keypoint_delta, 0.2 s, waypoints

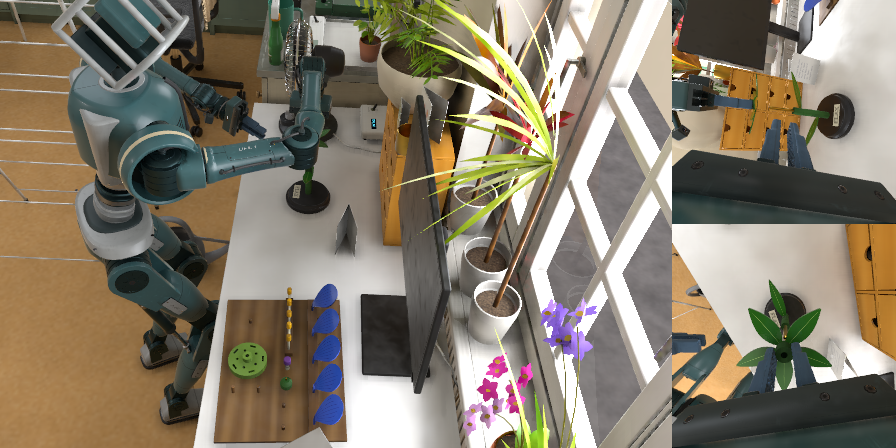R -14 1116 1460, -1 100 0, 99 1 -16, 22. L -158 1165 1512, 84 24 -48, -21 97 12, 11. Base. Camera 2111, 4 71 70, 100 -6 0

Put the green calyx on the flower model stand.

R502517501506500500496499501 L500500500 B500500500
